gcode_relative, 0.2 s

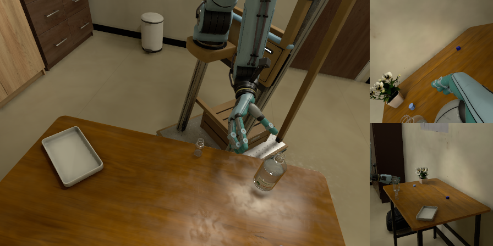R 457 441 144, 1 93 -36, 100 -2 -2, 96, tips 15 -12 123, 21 106 124, 4 106 125, -13 107 122, -28 104 102. Camera 880 635 576, -45 -55 -71, -83 55 10

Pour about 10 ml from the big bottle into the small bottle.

G91 G1 X-6.4 Y1.0 Z0.1 A0.4 B-0.2 C0.3 S96.0
